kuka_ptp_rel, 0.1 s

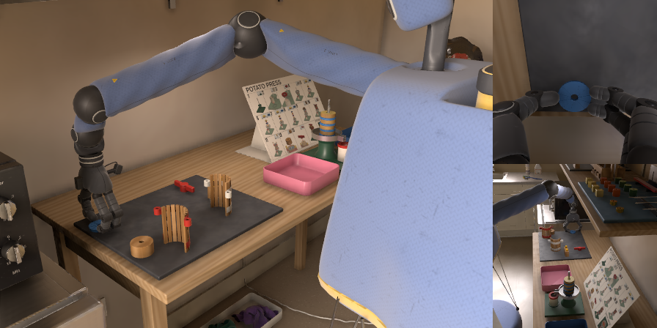R joints 111 -23 -119 65 -63 32 -3, 727 403 20, 0 0 -100, -100 -7 0, 47, tips 0 -37 161, 15 32 161, -15 33 160. Torso joints 560. Base. Camera -376 844 645, 70 -61 -37, -66 -75 0

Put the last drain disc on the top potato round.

GRIP(32.0)
